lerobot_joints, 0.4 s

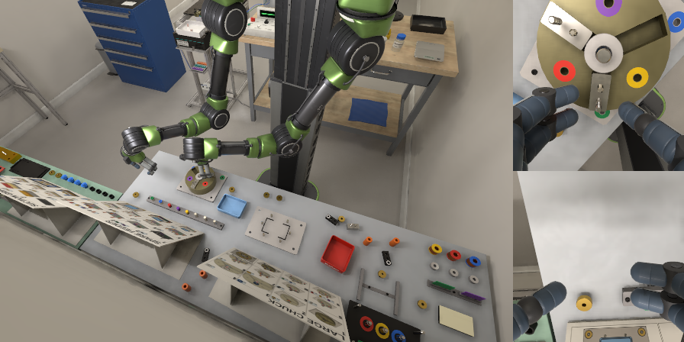R joints 19 13 98 -34 -89 -126, 521 -441 949, -1 0 -100, -17 98 0, 50, tips 0 -34 131, 12 33 132, -12 33 132. L joints -46 23 84 42 -107 96, 388 -195 949, 0 0 -100, -79 -62 0, 34, tips 0 26 145, 12 -25 146, -12 -25 146. Torso joints 700. Base. Camera 798 337 1808, -48 -32 -81, -50 86 -4
{"right_j1.pos": 19.2, "right_j2.pos": 12.8, "right_j3.pos": 98.4, "right_j4.pos": -34.3, "right_j5.pos": -89.3, "right_j6.pos": -125.7, "right_grip.pos": 40, "right_thumb_x.pos": 0.0, "right_thumb_y.pos": -34.1, "right_thumb_z.pos": 130.7, "right_index_x.pos": 11.5, "right_index_y.pos": 33.0, "right_index_z.pos": 131.9, "right_middle_x.pos": -11.5, "right_middle_y.pos": 32.7, "right_middle_z.pos": 131.9, "left_j1.pos": -45.9, "left_j2.pos": 22.6, "left_j3.pos": 84.1, "left_j4.pos": 41.6, "left_j5.pos": -106.5, "left_j6.pos": 96.3, "left_grip.pos": 27, "left_thumb_x.pos": 0.0, "left_thumb_y.pos": 26.2, "left_thumb_z.pos": 145.3, "left_index_x.pos": 11.5, "left_index_y.pos": -25.2, "left_index_z.pos": 146.5, "left_middle_x.pos": -11.5, "left_middle_y.pos": -25.0, "left_middle_z.pos": 146.2, "t1.pos": 700.4, "forward.pos": 0.0, "left.pos": 0.0, "turn_left.pos": 0.0}

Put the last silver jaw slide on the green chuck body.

{"right_j1.pos": 19.2, "right_j2.pos": 12.8, "right_j3.pos": 98.4, "right_j4.pos": -34.3, "right_j5.pos": -89.3, "right_j6.pos": -125.7, "right_grip.pos": 40, "right_thumb_x.pos": 0.0, "right_thumb_y.pos": -34.5, "right_thumb_z.pos": 131.0, "right_index_x.pos": 11.5, "right_index_y.pos": 33.3, "right_index_z.pos": 132.0, "right_middle_x.pos": -11.5, "right_middle_y.pos": 33.4, "right_middle_z.pos": 132.0, "left_j1.pos": -45.9, "left_j2.pos": 22.8, "left_j3.pos": 84.8, "left_j4.pos": 41.8, "left_j5.pos": -107.2, "left_j6.pos": 97.0, "left_grip.pos": 27, "left_thumb_x.pos": 0.0, "left_thumb_y.pos": 26.6, "left_thumb_z.pos": 145.3, "left_index_x.pos": 11.5, "left_index_y.pos": -25.5, "left_index_z.pos": 146.3, "left_middle_x.pos": -11.5, "left_middle_y.pos": -25.4, "left_middle_z.pos": 146.3, "t1.pos": 700.4, "forward.pos": 0.1, "left.pos": -0.1, "turn_left.pos": 0.0}
